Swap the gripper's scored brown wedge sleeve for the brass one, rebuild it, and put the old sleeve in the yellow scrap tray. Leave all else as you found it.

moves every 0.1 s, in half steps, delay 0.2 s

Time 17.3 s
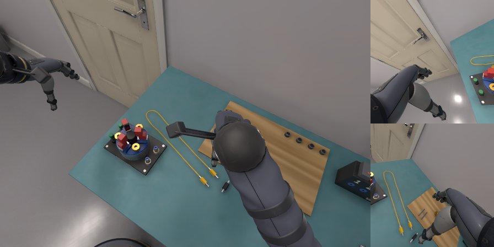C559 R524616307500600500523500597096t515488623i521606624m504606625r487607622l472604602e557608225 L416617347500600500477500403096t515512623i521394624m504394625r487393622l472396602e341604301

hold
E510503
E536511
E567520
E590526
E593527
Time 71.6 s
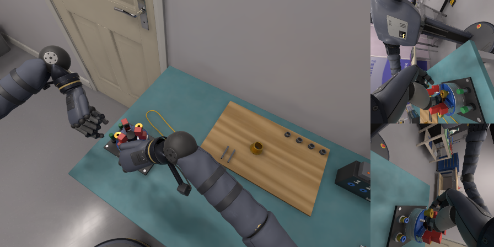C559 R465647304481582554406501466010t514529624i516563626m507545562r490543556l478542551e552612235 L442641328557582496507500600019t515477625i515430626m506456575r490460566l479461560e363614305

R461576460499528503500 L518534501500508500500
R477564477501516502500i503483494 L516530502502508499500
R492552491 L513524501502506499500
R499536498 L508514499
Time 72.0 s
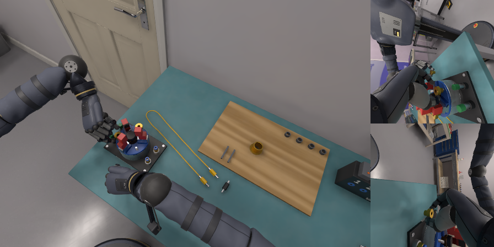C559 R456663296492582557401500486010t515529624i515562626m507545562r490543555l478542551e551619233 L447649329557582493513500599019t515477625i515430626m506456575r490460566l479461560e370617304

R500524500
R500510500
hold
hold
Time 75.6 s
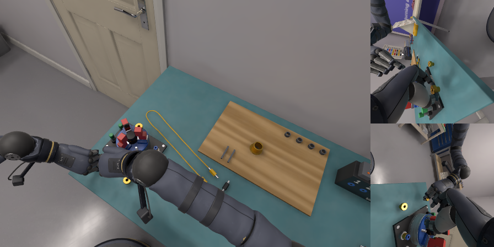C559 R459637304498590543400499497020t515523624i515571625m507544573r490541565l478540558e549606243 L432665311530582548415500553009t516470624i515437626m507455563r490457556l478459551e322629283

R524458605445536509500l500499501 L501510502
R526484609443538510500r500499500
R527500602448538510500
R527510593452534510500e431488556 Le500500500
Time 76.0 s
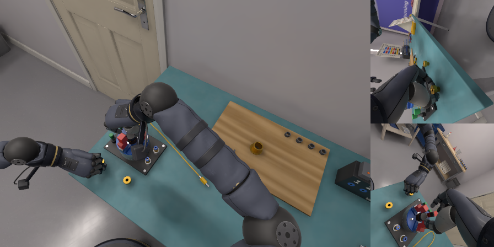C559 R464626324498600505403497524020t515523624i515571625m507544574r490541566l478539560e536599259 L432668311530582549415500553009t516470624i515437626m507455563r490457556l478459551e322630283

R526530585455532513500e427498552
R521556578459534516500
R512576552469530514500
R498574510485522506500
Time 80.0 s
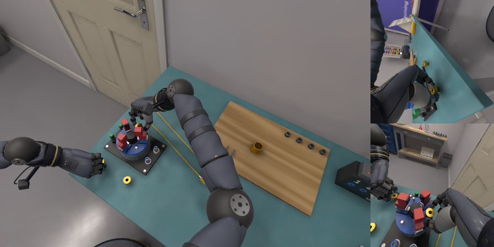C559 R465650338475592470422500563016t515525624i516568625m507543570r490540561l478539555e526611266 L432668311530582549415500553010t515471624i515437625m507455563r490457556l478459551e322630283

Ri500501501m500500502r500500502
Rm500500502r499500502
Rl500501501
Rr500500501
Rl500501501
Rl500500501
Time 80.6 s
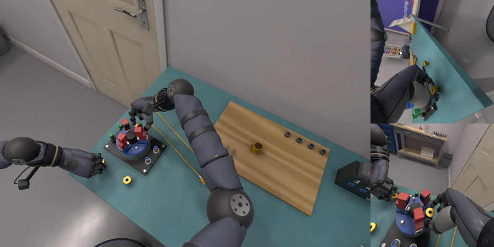C559 R465650338475592469422500563018t515524624i516571626m506543574r490540566l479539559e526611266 L432668311530582549415500553010t515471624i515437625m507455563r490457556l478459551e322630283

R501500502
Rt501507501i500491500e502490499
R500500500499502498500t501501500i500496499
Rt501510498i501489497m500500498r500500499l500500499
R499498498500500500500t500501500i500496500m500501500r500500501l501500500
Rt501509498i501491498m500500499r500500499l500500499
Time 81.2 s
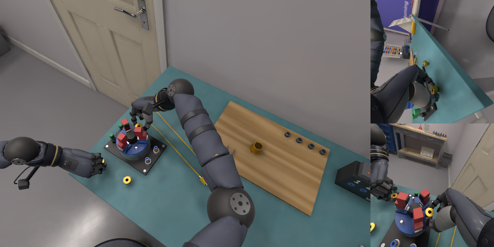C559 R465651338476592469423501563012t515527624i516565625m506543574r490540566l479539559e526610266 L432668311530582549415500553010t515471624i515437625m507455563r490457556l478459551e322630283

Rt501517495i502483494m500500497r500500497l500500498
R500498500500494500500t502523492i503478491l501500497
R500496500500482500500m500500497r500500497
R498494501500472500500i504479492m500500497r500500497l501501497
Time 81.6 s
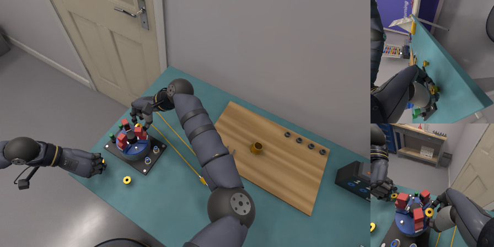C559 R465650338476592469422500563009t515529624i515562625m506544572r490540564l479539558e525610266 L432668311530582549415500553010t515471624i515437625m507455563r490457556l478459551e322630283

R497496499500466500500m500500497
R497498499500472500500m500500497r500500497l500500498
Rt503521493m500500497l500500498
R500498500m500500497r500501497
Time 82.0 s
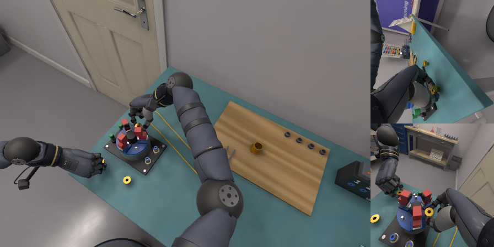C559 R465650338482592465411500545008t515530624i517562625m506544568r490540560l479540554e517609271 L432668311530582549415500553010t515471624i515437625m507455563r490457556l478459551e322630283

hold
Rm500501498l500501499
Rm500501498r499501499
hold
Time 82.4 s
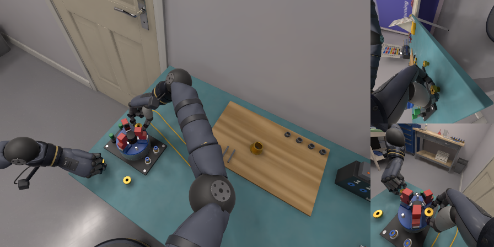C559 R465650338483592465410500543008t515530624i517562625m506544565r491541557l479540552e517608272 L432668311530582549415500553010t515471624i515437625m507455563r490457556l478459551e322630283

hold
Rt502511497i501489496
Rt500499500i500499500m500500501
Rt500499500i500501500r501500500
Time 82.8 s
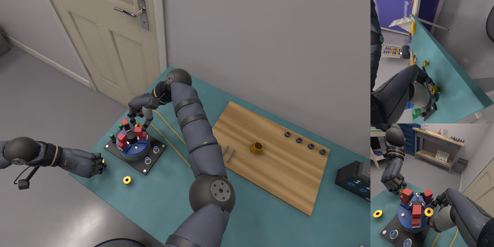C559 R465650338483592464410500543009t515529624i517563625m506545563r490542557l479541552e517608272 L432668311530582549415500553010t515471624i515437625m507455563r490457556l478459551e322630283

Rt500498500i501502500
R502502499500512500500t500497500i500503500
R501504497500526500500t500496500i500505500m500499502r500499502l500499502
R503504497500532500500i499504500m500499505r499500504l500499503
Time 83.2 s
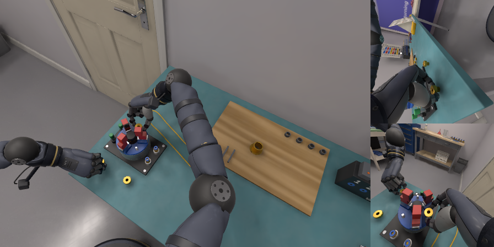C559 R465650338482592465411500546014t515526624i517566625m506545564r491542557l479541552e518609271 L432668311530582549415500553010t515471624i515437625m507455563r490457556l478459551e322630283

R503504497500530500500i499503500m500500506r499499503
R502502499500518500500m500500506r500499506l500501504
Ri499501500m500500505r500499505l500500503
R498500501500502500500m500499503r500500504l500500503
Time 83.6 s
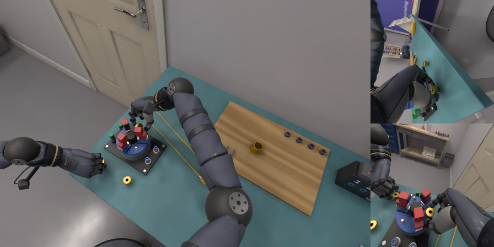C559 R466651338476592469422501562018t514523624i516570625m506544570r490540562l478540555e526610266 L432668311530582549415500553010t515471624i515437625m507455563r490457556l478459551e322630283

Rm500500502
Rr500500501
Rt501503500i500496500l501499501
R500498500501506502500t500511500i500489500
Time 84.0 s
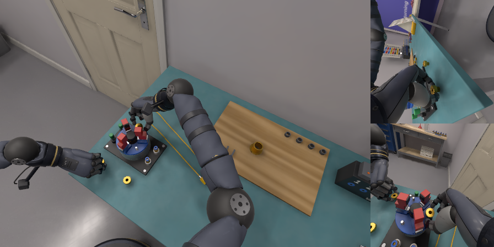C559 R465651338476592469422501563019t514523624i515571625m506543574r490540566l478540558e526610266 L432668311530582549415500553010t515471624i515437625m507455563r490457556l478459551e322630283

R502498499501510502500t501505499i501495499
Rt500501500i500498500
R500500500500502500500t501505499i501492498
Rt501514496i502484495m500500497r500500497l500501498
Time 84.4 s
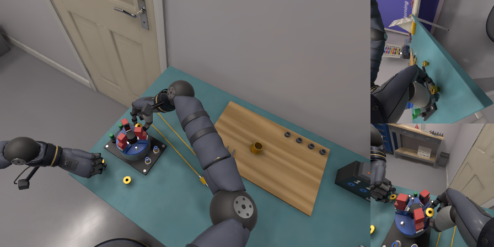C559 R466650338474592471425500566012t515528624i516565625m506544574r490540566l479539559e527611265 L432668311530582549415500553010t515471624i515437625m507455563r490457556l478459551e322630283

R498500501499498498500t502522493i503477492
R497498499500484500500m500500497r500500497l501500497
R498496501500466500500t502522493m500500497r500500497l501500498
R498494501500454500500i504479492m500500497r500500497l500500498
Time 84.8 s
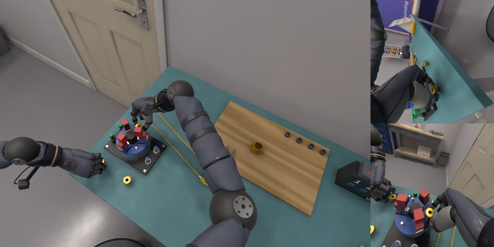C559 R465650338475592470422500563009t515529624i515562625m507544571r490540563l479540557e526611266 L432668311530582549415500553010t515471624i515437625m507455563r490457556l478459551e322630283

R496494502500454500500m500500497r500500497l500500498
R498496501502472499500
R499498498500490500500m500500497r500501497l500501498
hold
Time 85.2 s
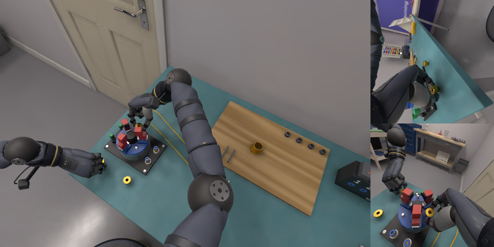C559 R465650338485592464408500538009t515530624i516563625m507544567r490540560l479540554e514609273 L432668311530582549415500553010t515471624i515437625m507455563r490457556l478459551e322630283

R500500500500500500500m500500497l500501498
Rt503521493r499501498l500501498
hold
Rt504521493m500501499r500501499
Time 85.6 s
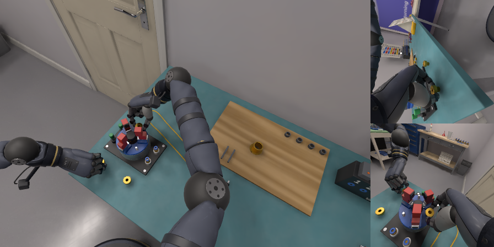C559 R465650338485592464407500537009t514530624i516563625m507544564r490541557l478541552e514609273 L432668311530582549415500553010t515471624i515437625m507455563r490457556l478459551e322630283

hold
R500496500t503520493i502480492r500502500 Lt501488497i502513496
R502484499500508500500t502518494i502481493e517488495 Lt500496499i501504499
R503470503500516500500t502517495i502483494 Lt500501500i500499500
